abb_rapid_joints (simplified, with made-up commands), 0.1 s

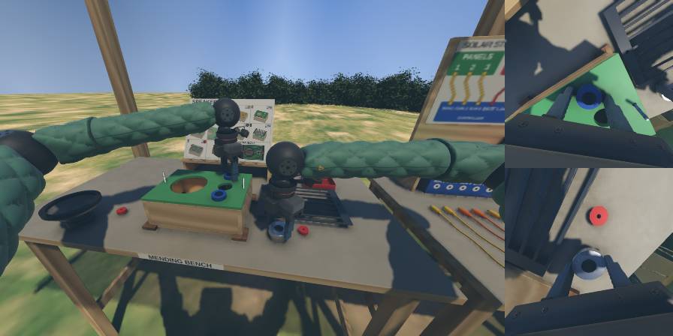R joints 102 38 -89 132 -78 90 -37, 521 -45 39, 0 0 -100, -76 -65 0, 56. L joints 104 42 -87 113 104 -98 22, 682 123 123, 0 0 -100, -76 -65 0, 58. Torso joints 455. Camera 153 7 397, 90 6 -42, 7 -100 0
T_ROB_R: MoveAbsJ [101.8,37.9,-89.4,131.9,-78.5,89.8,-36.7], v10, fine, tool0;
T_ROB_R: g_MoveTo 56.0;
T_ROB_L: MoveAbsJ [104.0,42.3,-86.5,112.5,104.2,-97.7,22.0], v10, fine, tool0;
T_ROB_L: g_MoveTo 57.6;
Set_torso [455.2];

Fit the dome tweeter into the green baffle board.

T_ROB_R: MoveAbsJ [101.7,37.9,-89.5,132.0,-78.8,89.7,-36.6], v10, fine, tool0;
T_ROB_R: g_MoveTo 37.6;
T_ROB_L: MoveAbsJ [104.1,42.3,-86.5,112.6,104.3,-97.7,22.1], v20, fine, tool0;
